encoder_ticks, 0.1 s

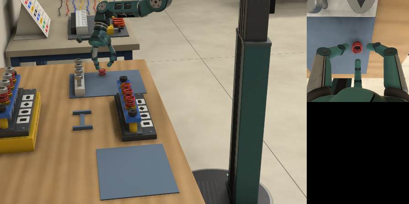R joints 21 30 54 40 -85 86, 535 -96 897, 0 0 -100, -35 -94 0, 51, tips 0 -34 153, 29 17 153, -29 17 152. Torso joints 832. Base. Camera 270 2016 1627, 1 -92 -40, -100 -1 -1
2282,2393,2658,2504,1079,3028,51,0,-34,153,29,17,153,-29,17,152,832,0,0,2048

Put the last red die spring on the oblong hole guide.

2282,2392,2652,2505,1085,3024,50,0,-33,153,29,16,152,-29,17,152,832,0,0,2048
